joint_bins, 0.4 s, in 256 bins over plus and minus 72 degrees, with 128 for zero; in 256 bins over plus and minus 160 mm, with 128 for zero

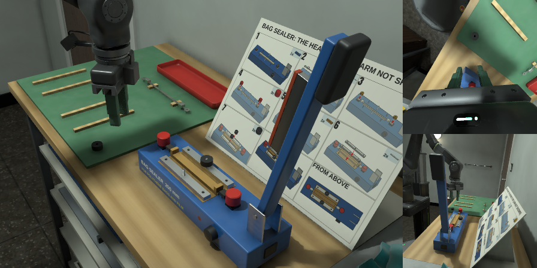R joints -93 33 93 0 53 47, 98 457 123, 0 0 -100, -72 69 0, 36. Torso joints 472. Base. Camera 816 198 571, -70 45 -55, 53 85 1

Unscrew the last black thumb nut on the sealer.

134 131 122 128 131 151 84 128 128 128 128
